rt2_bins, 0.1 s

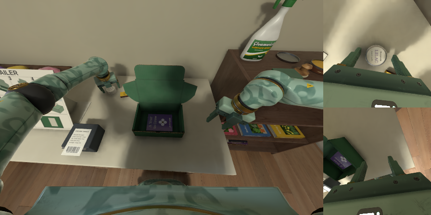R 371 -232 909, 2 21 -98, -38 -90 -20, 60. L 676 335 808, 23 12 -97, 47 -89 0, 88. Base. Head 0 54. Camera 159 0 1314, 58 0 -81, 0 -100 0

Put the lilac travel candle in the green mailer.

0 128 128 128 128 128 128 115 128 128 127 128 128 128 50 128 128 128 128 128
